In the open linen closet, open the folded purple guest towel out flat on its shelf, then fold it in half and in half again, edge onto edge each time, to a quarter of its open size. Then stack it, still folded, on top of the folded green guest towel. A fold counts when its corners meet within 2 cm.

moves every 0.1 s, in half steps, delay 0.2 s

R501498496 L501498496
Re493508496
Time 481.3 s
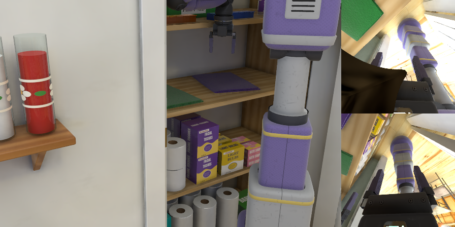C520 R606564606500600500597500477068e648516569 L549566595500600500597500477068e506514559

Re485524488
Re478532482
Re472532480
Re472528482
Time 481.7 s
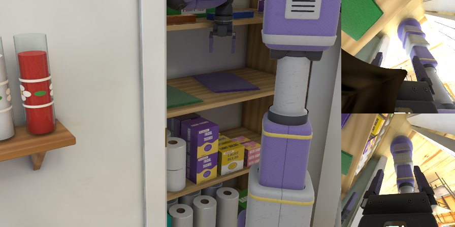C520 R605564606500600500597500477068e647518568 L549566595500600500597500477068e506514559

hold
hold
hold
E510494
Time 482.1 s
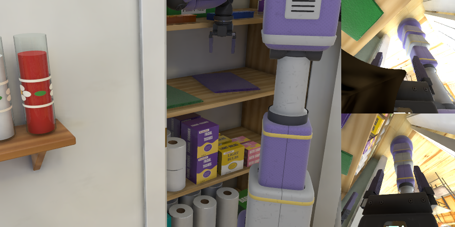C520 R605564606500600499597500477068e643524564 L549566595500600500597500477068e506514559

E533480
E558465
E570458
E560464
hold
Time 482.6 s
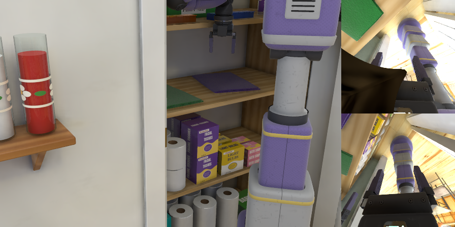C520 R606564606500600500597500477068e643524564 L549566595500600500597500477068e506514559

hold
hold
hold
hold
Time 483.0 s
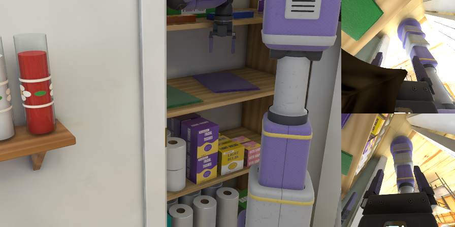C520 R605564606500600500597500477068e643524564 L549566595500600500597500477068e506514559

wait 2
R502500497 L502500497
R502508497e506498509 L502508497e502512504
R502520497e514502514 L501520498e502522504
R502532497e515510517 L501530498e499532504
R502540497e513518516 L502540497e501540503
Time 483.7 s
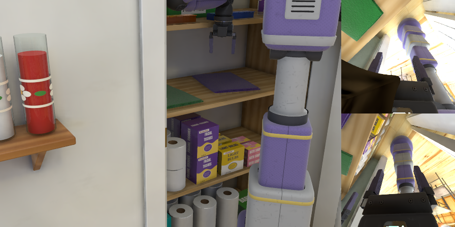C520 R605565606500600500597500477068e643524565 L549567594500600500597500477068e506515559

R502548497e510524514 L502548497e503544502
R502550497e507526512 L501550496e503544502
R502542497e505528511 L501544496e502542501
R502538497e503528509 L502538497e502540504
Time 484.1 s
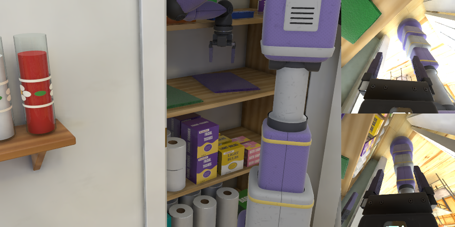C520 R606575606500600500597500477068e647528567 L549576595500600500597500477068e506523559

R502538497e502528508 L501538498e502540504
R502536497e502530508 L501536498e501540503
R501536496e502530508 L502536497e501540503
R502538497e502530508 L502538497e502540504
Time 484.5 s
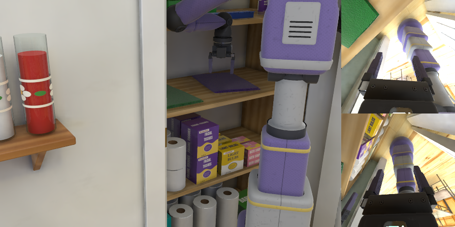C520 R606584606500600500597500477068e648535569 L549586595500600500597500477068e506532559

R502536497e502530508 L499536497e499538504
R501538498e500532507 L499538497e501540503
R503538499e500532507 L501538498e502540504
R503500499 L503500499e502500501
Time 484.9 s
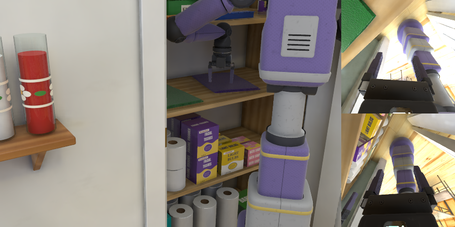C520 R606593605500600500597500477068e650542570 L549595594500600500597500477068e506541559

L502504497
hold
hold
hold
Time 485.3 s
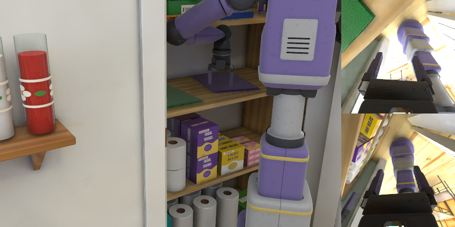C520 R606594606500600500597500477068e650543571 L549596595500600500597500477068e506542560

L494506498506492499500
L484514499510482499500
L474520499513474499500
L467522502516468498500
L464522503517466499500
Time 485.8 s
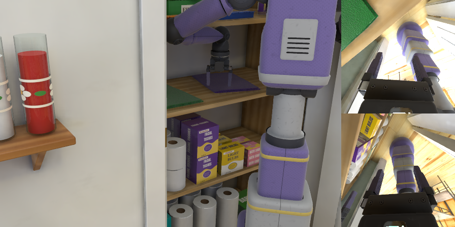C520 R606594606500600500597500477068e650543571 L547597595501600504599500483068e505541558

L463520504516466501500
L462516506515466503500
L459512507514466504500
L459510507514468504500
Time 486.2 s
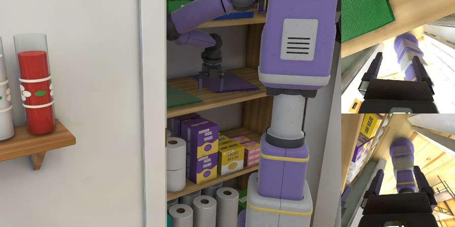C520 R606594606500600500597500477068e650543571 L539603596499599515600500509068e501537553

L458508508514466507500
L457506510514466507500
L456506512513466506500
L455504513512466508500
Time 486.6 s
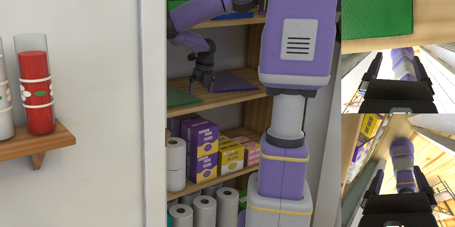C520 R606594606500600500597500477068e650543571 L529605599490596525594501535068e500535550

L455502513512466508500
L462500510510470507500
L471500507508478506500
L483498503505488503500
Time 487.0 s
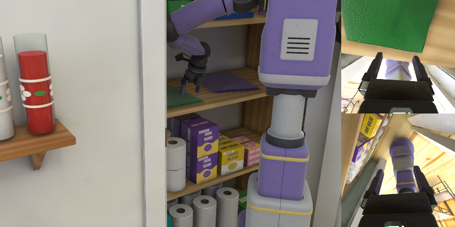C520 R606594606500600500597500477068e650543571 L520607602480594529583501556068e501537547

hold
hold
hold
hold
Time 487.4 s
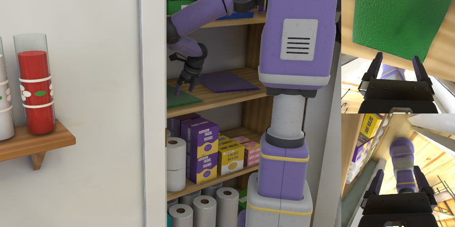C520 R606594606500600500597500477068e650543571 L515607604473591530574500567068e501539546

hold
L503498495
L503496495
hold
L502498497
hold
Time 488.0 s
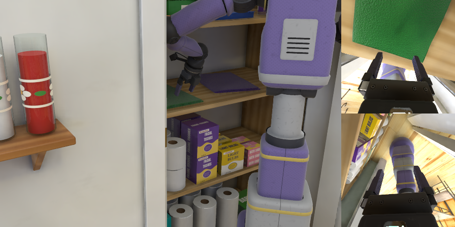C520 R606594606500600500597500477068e650543571 L515607603473591530575500567068e501539546

hold
R496500495499500504500
R481504489498502513500
R457506481494502527500
R433502474489504541500e494514494
R414496471488510554500e496514492
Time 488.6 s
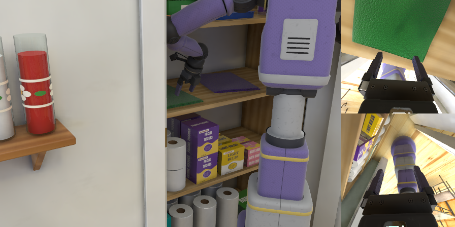C520 R604595605495600499597504476068e650544570 L515607603473591530575500567068e501539546

R399484471484516567500e494522484
R389464476481526579500e492528480
R388442488478536586500e492532476
R400422505472548592500e491534470
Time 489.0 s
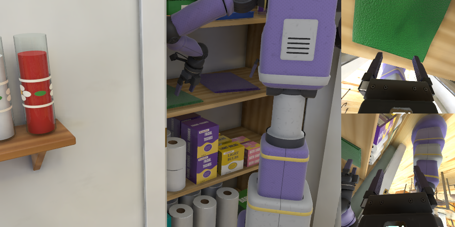C520 R585594600457590491586538467068e649548568 L515607603473591530575500567068e501538546

R420404523464560596500e490538464
R447392544452572598500e488540461
R480394559435580596500e485540454
R516414569419584595500e481540449
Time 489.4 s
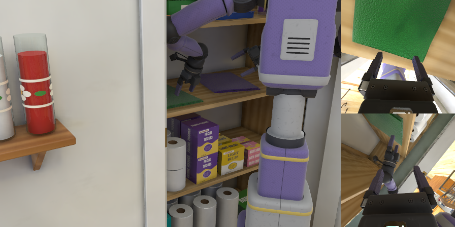C520 R562578601409541503529569434068e647555561 L515607603473591530575500567068e501539546

R552450573406584594500e479538445
R577498568398582588500
R588548552393578577500
R589588526392572565500e478526449
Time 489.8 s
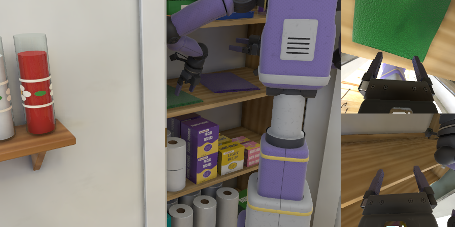C520 R564560616417491555445509417068e644563551 L515607603473591530575500567068e501539546

R582614500396566551500e480520455
R573622474403558536500
R565616457413550526500
R554604445424544516500e497506483
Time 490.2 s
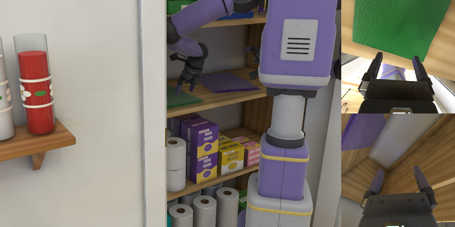C520 R583577623458521588431430484068e641568540 L515607603473591530575500567068e501539546

R543588440433536510500e497502491
R533568440443528505500e497502493
R524550446456522504500e498502496
R518534459467516502500
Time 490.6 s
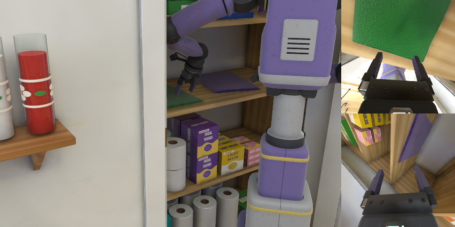C520 R593598614478561576445428542068e641570535 L515607603473591530575500567068e501539546

R511518473480510501500
hold
R503500495
hold
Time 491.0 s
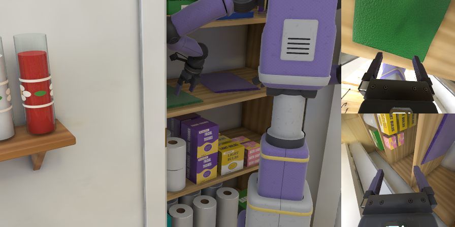C520 R598609604486581557457443570068e640570533 L515607603473591530575500567068e501539546

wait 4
R502498497
hold
R502498497
hold
hold
Le504510493
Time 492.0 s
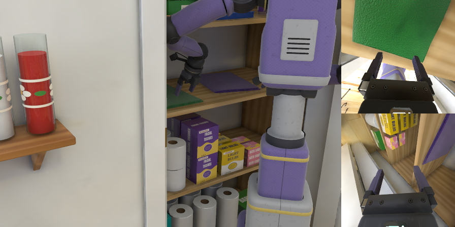C520 R598609603486581556457444570068e641570533 L515607603473591530575500567068e501539546

Le517532475
Le530552462
Le540560462
Le549560466
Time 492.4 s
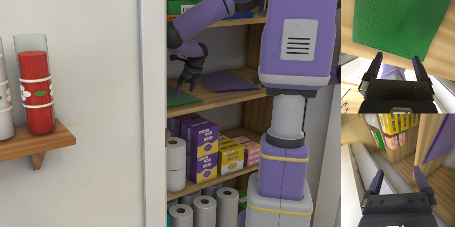C520 R598609603486581556457444571068e641570533 L515607603473591530575500567068e503542544

Le556558470
Le562554476
Le566550484
Le570546492
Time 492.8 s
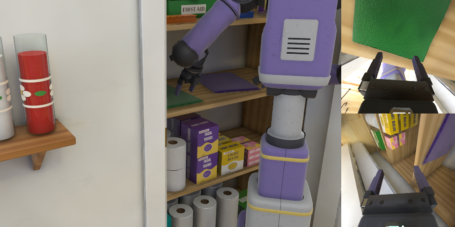C520 R598609603486581556457444571068e641570533 L515607603473592530575500567068e513555535

Le573542499
Le576538505
Le558524507
hold
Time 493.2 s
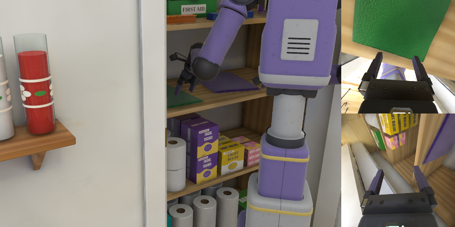C520 R598609603486581556457444571068e641570533 L515607603473592530575500567068e528565533

L501498498
hold
hold
L491500518502498501500
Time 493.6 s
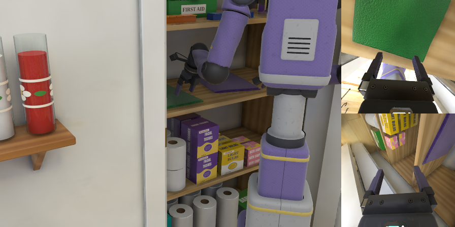C520 R598609603486581556457444570068e640570533 L515607603473591530575500567068e536568533

L476504539503496502500
L464506558503496502500
L459506569504494505500
L455506574506492506500
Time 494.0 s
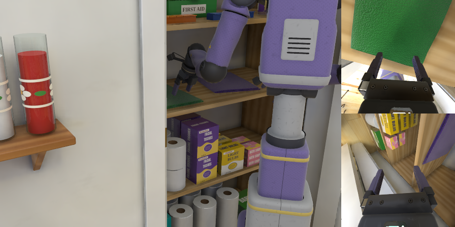C520 R599609603486581556457444570068e640570533 L512607608472591531574500568068e535568538

L455504571507492504500
L463502559505494503500
L473502544
L484498523503498502500
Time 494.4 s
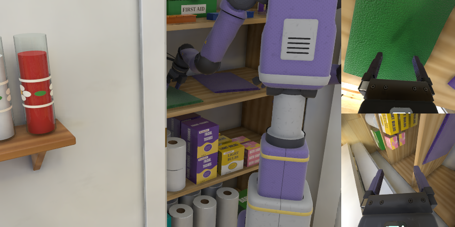C520 R598609603486581556457444570068e641570533 L501610626467589531569500572068e532565554

hold
hold
L502498497
hold
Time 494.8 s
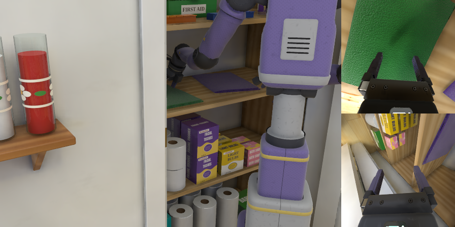C520 R598609603486581556457444570068e641570533 L498610630466588532568500573068e531563561

R501502498 L501496498
R501508498e507508512 Le498508503
R501514496e510516514 Le496518502
R502520497e507522512 Le496522502
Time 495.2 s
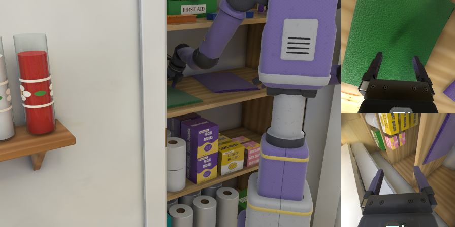C520 R598609603486581556457444570068e641570533 L498610631466588532568500573068e531563561

R501524498e505524511 Le495524504
R501530498e505530511 Le495528504
R502534497e505534511 Le494532506
R502536497e505536511 Le493534507
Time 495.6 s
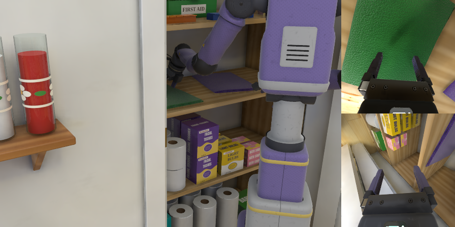C520 R598615603486581556457444570068e643575535 L498610630466588532568500573068e530568561

R501538498e503538509 L501496498e493534507
R501538498e503538509 Le492534509
R502538497e503538509 Le493534510
R502536497e503538509 Le493534510
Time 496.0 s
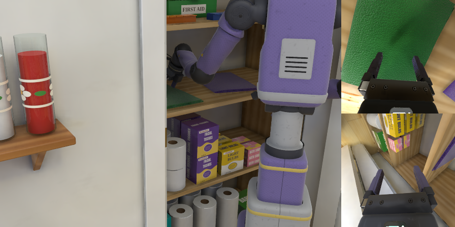C520 R598624603486581556457444571068e644583536 L498610630466588532569500573068e529576561

R501534498e503536509 Le492530512
R501532498e502532508 L501500498e492526512
R501526498e502526508 Le495522511
R501520498e502522508 Le496518509
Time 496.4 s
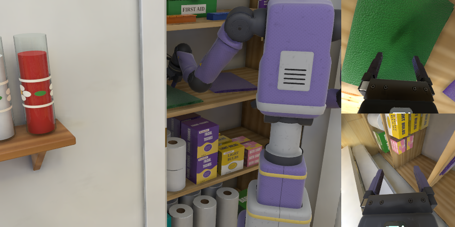C520 R598632603486581556457444571068e645591537 L498610631466588532568500573068e527583562

R502516497e502516508
R501510496e502508508
Re500502507
R501500498
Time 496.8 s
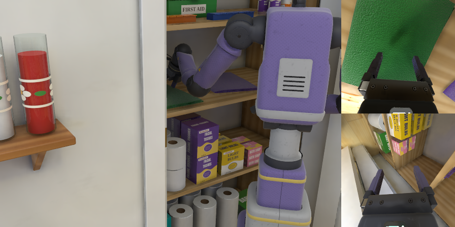C520 R598636603486581556457444570068e646596538 L498610631466588532568500573068e526588564

hold
L502500497
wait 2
L499508497
L498518499
L497520501
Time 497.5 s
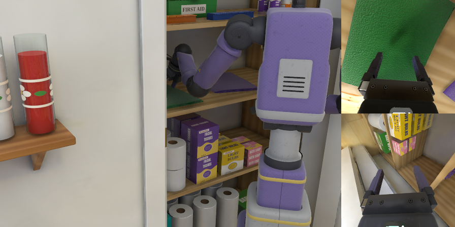C520 R598637603486581556457444570068e647597539 L498610631466588532568500573068e526588564

L498520499
L499512497
hold
hold
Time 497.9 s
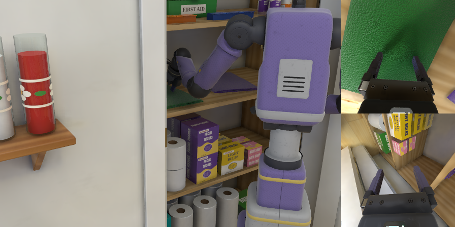C520 R598637603486581556457444570068e647597539 L498615631466588532568500573068e527589563

R501500498 L501502498
L501506498
hold
hold
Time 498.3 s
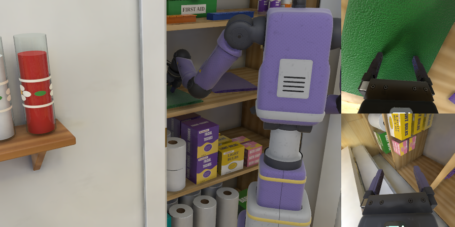C520 R598637603486581556457444570068e647597539 L498616631466588532568500573068e527589563

hold
L488502489
L476502479
L459502468
L447502460
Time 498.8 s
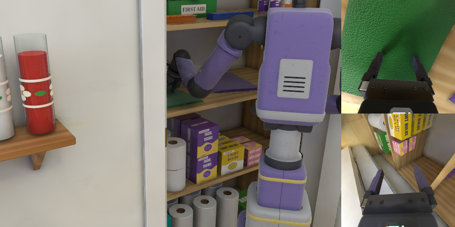C520 R598637603486581556457444571068e646597539 L497616630466588533569500573068e526589562

L444502455
L444502455
L442504457
L442502457
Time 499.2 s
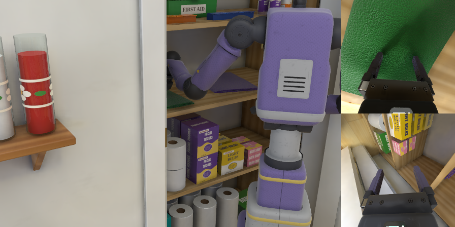C520 R598637603486581556457444570068e646597539 L486616623466588533569499573068e522588557

L444502455
L444504455
L444502455
L444502455
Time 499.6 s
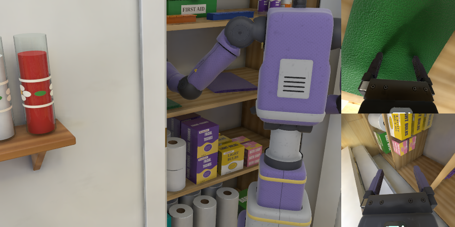C520 R598637603486581556457444570068e646597539 L474616614466588533569499573068e518586551

L444502455
L444502455
L442502457
L445502456
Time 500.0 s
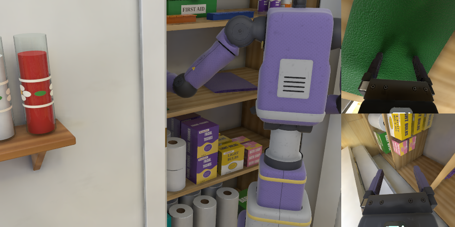C520 R598637603486581556457444570068e646597539 L461616605466588533569499573068e513583548

L449502458
L453502462
L465502469
L476502479
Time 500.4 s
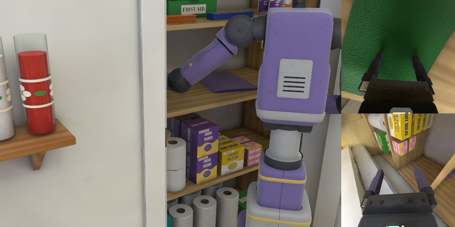C520 R598637603486581556457444570068e647597539 L449616597466588533569499573068e509578546

L487502487
hold
hold
L503488495
